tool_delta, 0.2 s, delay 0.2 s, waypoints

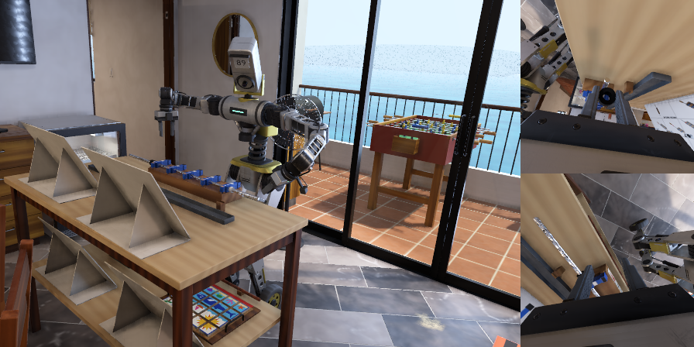R -468 422 2061, 0 100 0, 82 0 57, 50. L 56 500 1459, -54 71 46, -64 0 -77, 28. Base. Camera 610, 1 29 96, 100 -5 0

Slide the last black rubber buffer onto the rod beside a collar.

R501500500500499500500 L509500514500500500490 B500500500
